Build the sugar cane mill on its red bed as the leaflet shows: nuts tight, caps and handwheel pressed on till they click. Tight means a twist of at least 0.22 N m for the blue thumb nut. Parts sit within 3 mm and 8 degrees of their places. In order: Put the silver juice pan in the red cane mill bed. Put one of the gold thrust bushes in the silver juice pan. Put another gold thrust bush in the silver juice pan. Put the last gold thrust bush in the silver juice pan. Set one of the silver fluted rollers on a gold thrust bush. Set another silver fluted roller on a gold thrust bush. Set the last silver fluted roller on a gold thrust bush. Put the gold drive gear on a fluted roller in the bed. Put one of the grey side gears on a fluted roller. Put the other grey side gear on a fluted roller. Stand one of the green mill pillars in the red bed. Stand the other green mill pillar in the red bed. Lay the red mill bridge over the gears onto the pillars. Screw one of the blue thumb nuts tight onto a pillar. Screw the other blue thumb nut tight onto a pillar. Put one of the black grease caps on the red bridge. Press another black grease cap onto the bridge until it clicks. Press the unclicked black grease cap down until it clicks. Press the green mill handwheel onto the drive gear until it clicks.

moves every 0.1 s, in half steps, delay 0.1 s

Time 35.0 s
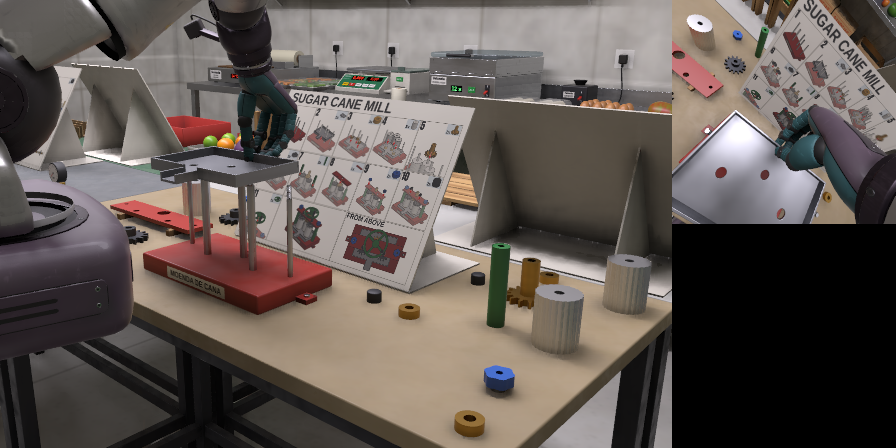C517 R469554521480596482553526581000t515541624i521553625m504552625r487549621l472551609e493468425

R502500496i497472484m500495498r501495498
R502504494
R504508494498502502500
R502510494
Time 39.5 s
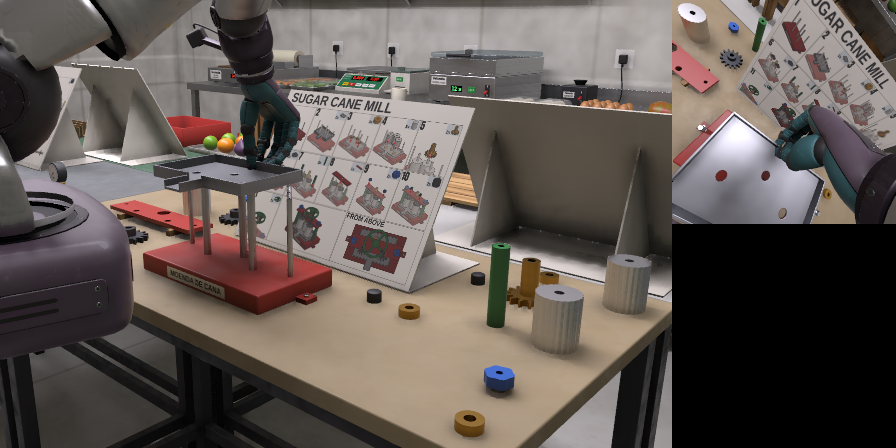C517 R471557519481596480554527580000t515540624i521552625m504552625r487549621l472551609e493468426

R496502494498498500500
R496504492500504500500
R498504494500510500500
R500504496
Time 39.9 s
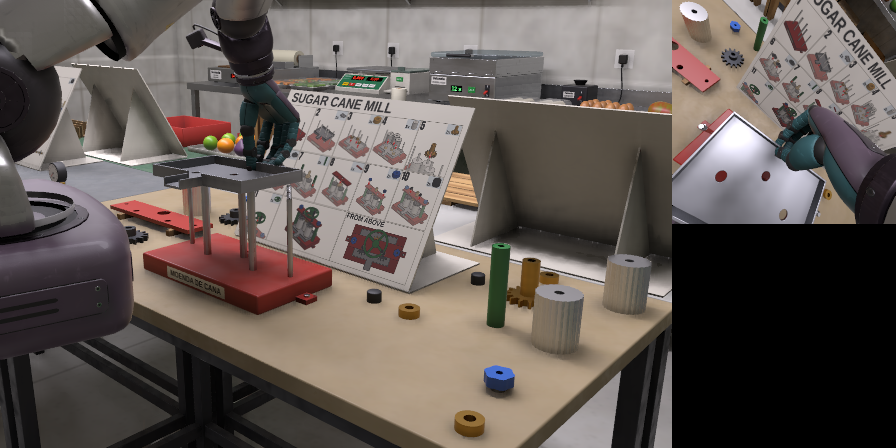C517 R470557519481596481555527579000t515540624i521552625m504552625r487549621l472551609e493468426

R502504500
R502502500500498500500
R500502498500496500500t504542474i497473484m500496498
R498502496
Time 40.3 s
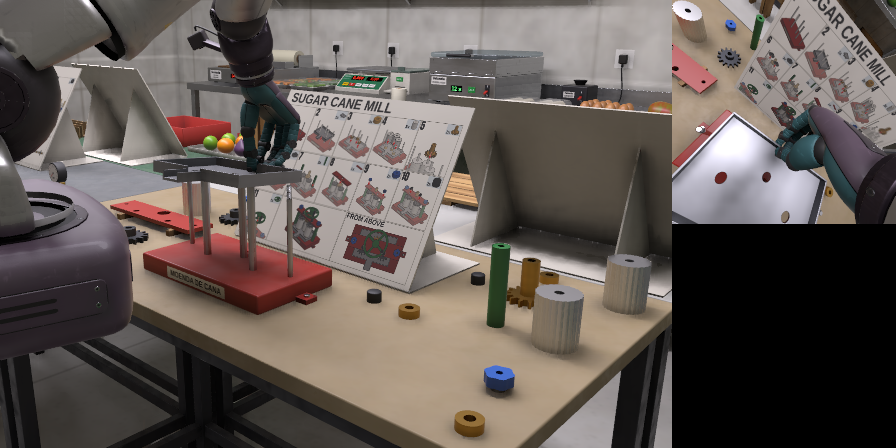C517 R471557519480596480555527579000t515540624i521552625m504552625r487549621l472551609e493468427

hold
hold
R498496496
R498488496e504502496
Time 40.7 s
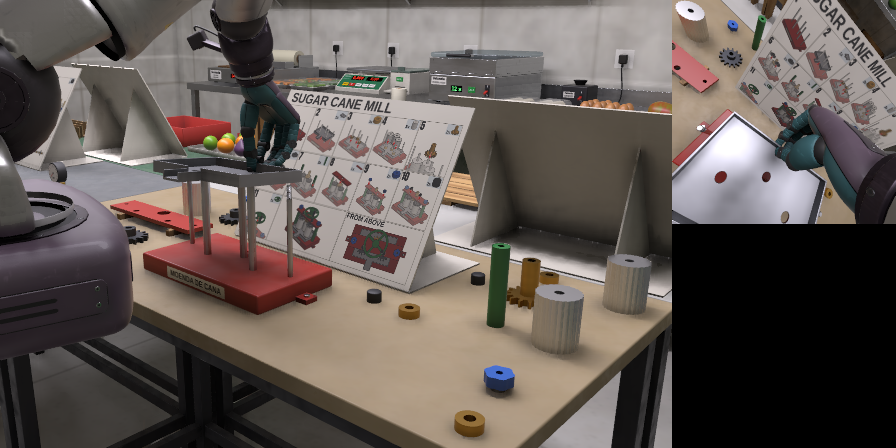C517 R471557519481596480555527579000t515540624i521552625m503552625r487549621l472551609e493468427

R498484496
R500482496
hold
R500488498
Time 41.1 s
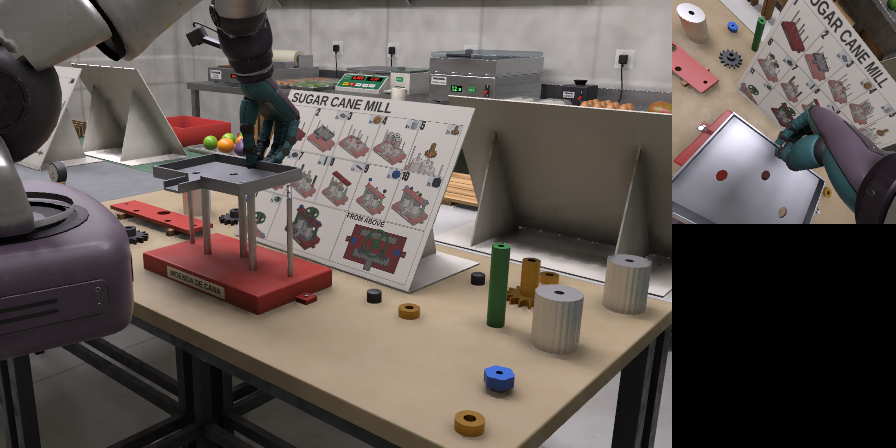C517 R471556519481596481555527579000t515540624i521552625m503552625r487549621l472551609e493468426

hold
hold
hold
R504492500498502502500
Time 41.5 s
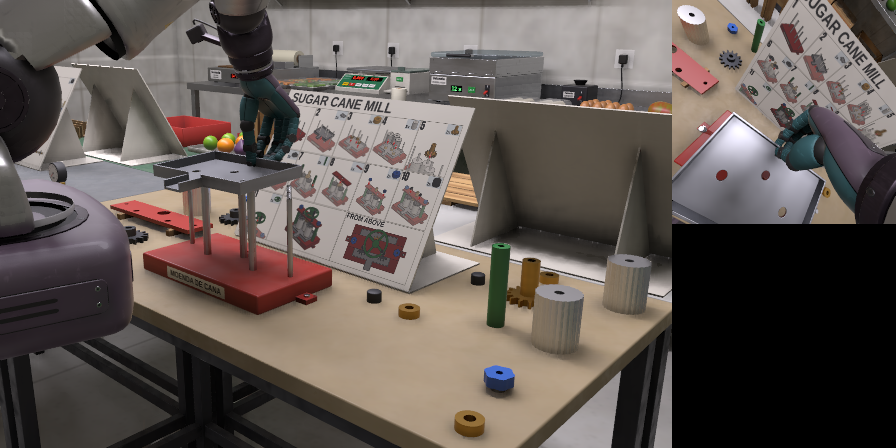C517 R471555519481596481555527579000t515540624i521552625m503552625r487549621l472551609e493468426

R508490504496504504500
R514492510494504506500
R514496512494504506500
R510500508
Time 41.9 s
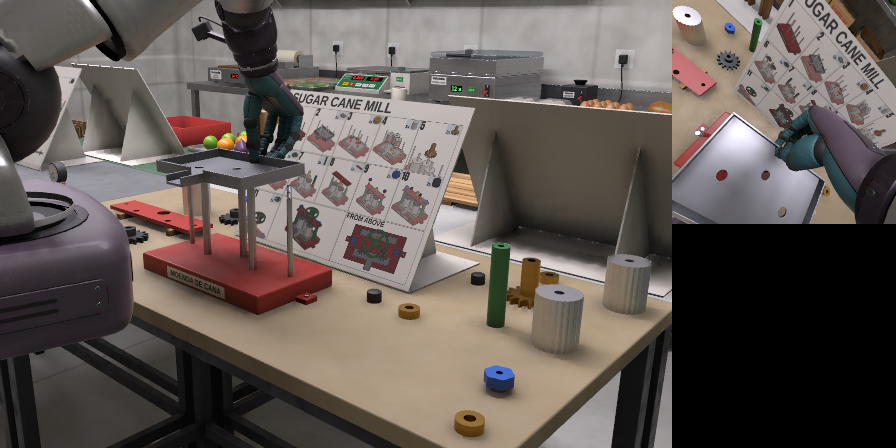C517 R472554521478595479556530577000t515540624i521552625m503552625r487549621l472551609e493469427

hold
hold
hold
R502498496500500500500
R502502498500502498500
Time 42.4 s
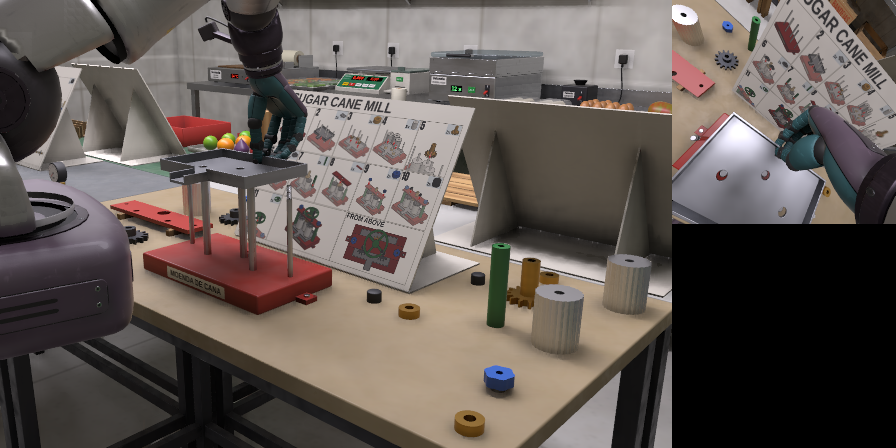C517 R473555522478595479556531577000t515540624i521552625m503552625r487549621l472551609e494470427

R502506498
R500510498
R500508498500496502500
R500506496500494502500
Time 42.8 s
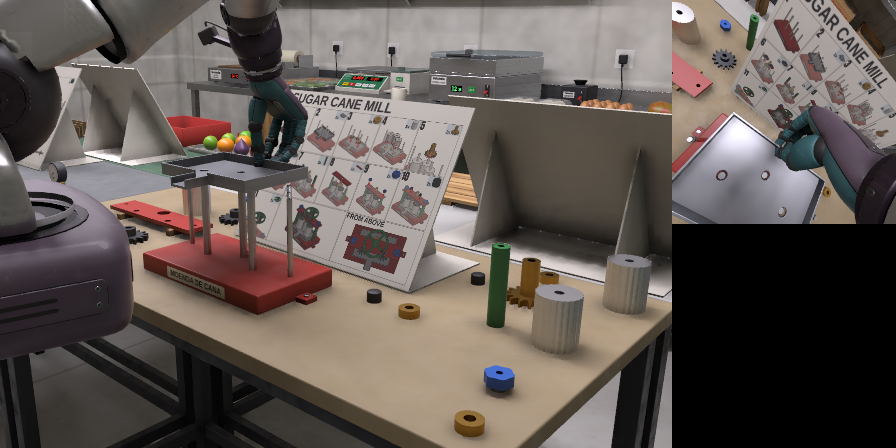C517 R473557522478595479557530577000t515540624i521552625m503552625r487549621l472551609e493470428

R498500494
R498500494498502500500
R498500496498508500500
R500500498498512500500
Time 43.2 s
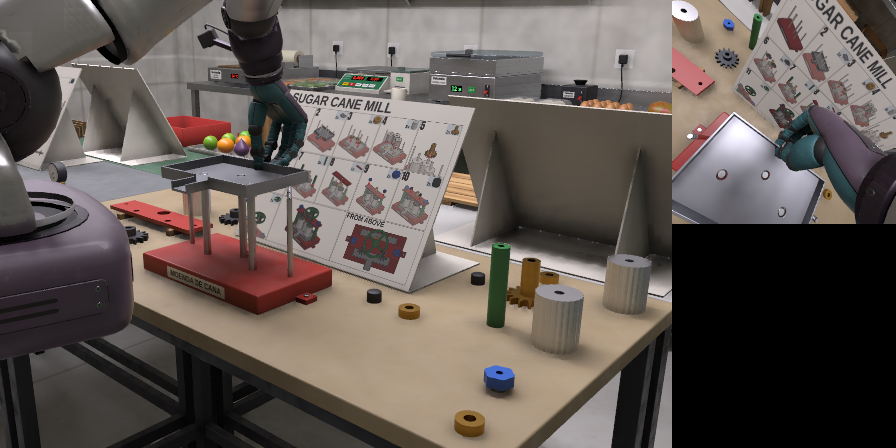C517 R473558521478595479557530577000t515540624i521552625m503552625r487549621l472551609e493470428

R502498500500508500500
R502498500500500500500
R502498498500496502500
R500498496
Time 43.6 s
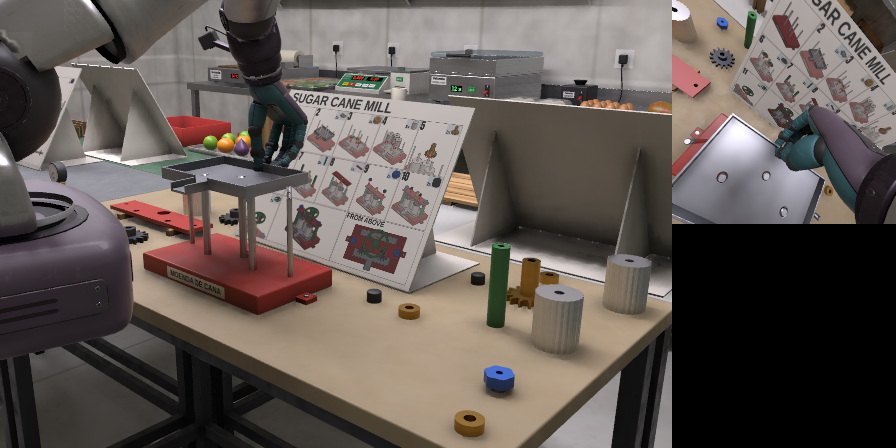C517 R473558522478595479558530576000t515540624i521552625m503552625r487550621l472551609e493470429

R500496496500498502500
hold
hold
R500510498e506514506
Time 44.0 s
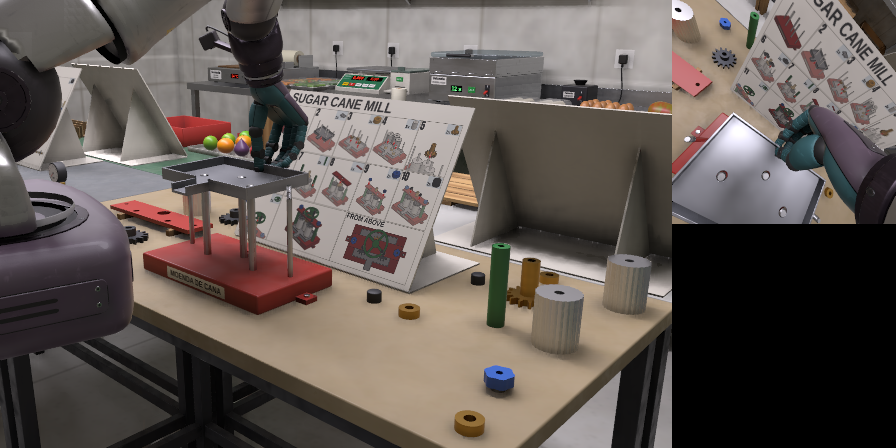C517 R473558522478595480557530576000t515540624i521552625m503552625r487549621l472551609e493470428

R500526498498500500500e508520510
R500550496e510530516
R498568496e508534522
R498580496e508538524
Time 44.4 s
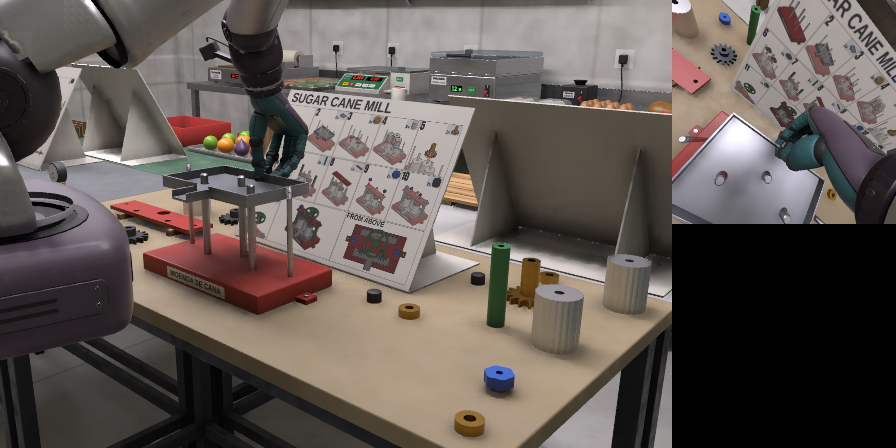C517 R473565522478595479557530576000t515540624i521552625m503552625r487549621l472551609e495474430

R498584496e508540526
R500584496e506540526
R500580496e506542526
R500568496
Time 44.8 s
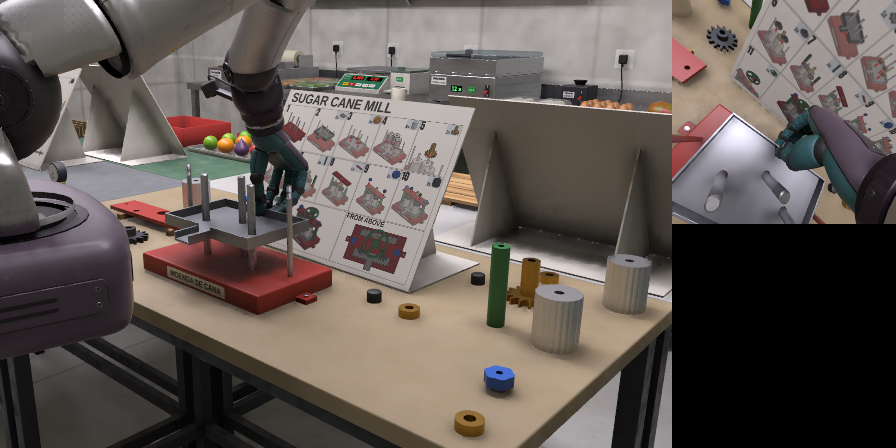C517 R473580521478595479557530576000t515540624i521552625m503552625r487549621l472551609e496481434

R498552498
R498536498t505542473m501496499r501494497
R500526496
R500516496
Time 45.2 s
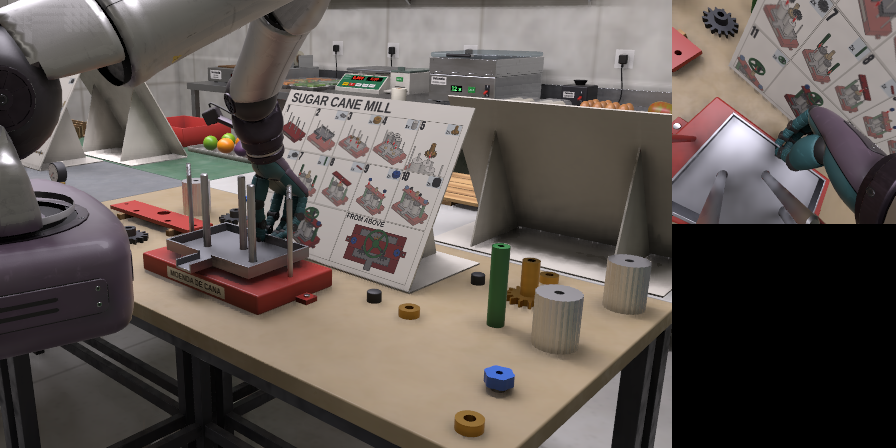C517 R473588521478595479557530576000t515540624i521552625m504553625r487549621l472551609e496485437

R500508498500500500500t503534482i498479489m500497499r501495498
R500500498t500512496i499492497m500499500r501498499
R498494498t500499500i500501500m500501500r500501500l500501500
Rt500497500i501503500m500503500r500503500l500504500
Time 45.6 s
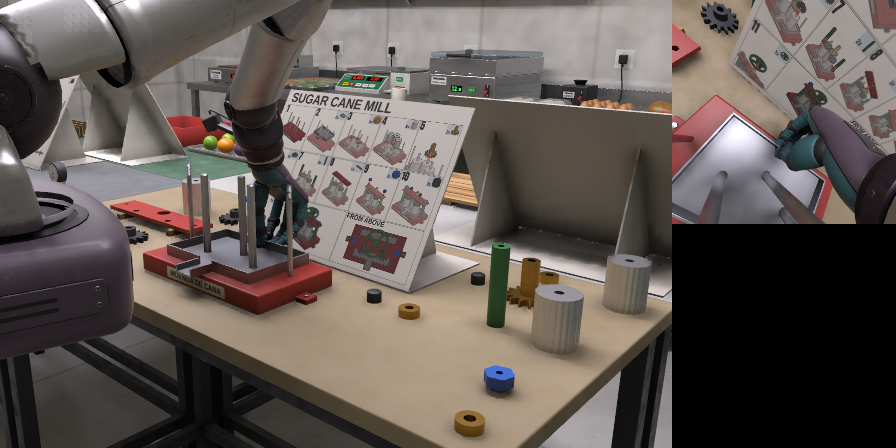C517 R473589521478595479557530576000t515538624i521553625m504553626r487550622l472551609e496485438

Rt500496500i500505500m500506500r500505500l499506500
Rt500494500i500507500m500508500r500509499l500510500
Rr500510500l500507500
Rt500498500m500503500l500506500
